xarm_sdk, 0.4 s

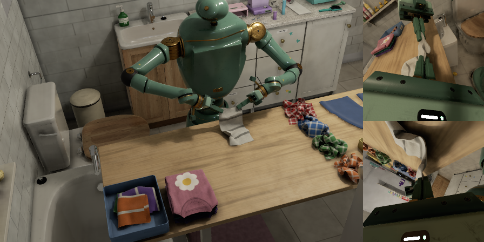R 452 -92 106, 10 81 -57, -73 -34 -60, 3. L 448 11 103, 13 -93 -34, -79 12 -61, 3. Base. Camera 1886 -603 1243, -77 17 -62, 26 96 -7
right.set_servo_cartesian([451.8, -92.3, 105.8, -133.9, 34.1, -35.0])
right.set_gripper_position(21)
left.set_servo_cartesian([447.7, 10.8, 102.5, -119.5, -45.8, -150.1])
left.set_gripper_position(22)
base.move(0.0, 0.0, 0.0)

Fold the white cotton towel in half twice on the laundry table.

right.set_servo_cartesian([477.5, -94.3, 133.1, -135.0, 47.5, -41.5])
right.set_gripper_position(29)
left.set_servo_cartesian([474.4, 12.4, 127.3, -121.6, -58.6, -146.0])
left.set_gripper_position(30)
base.move(-0.1, 0.0, 0.0)
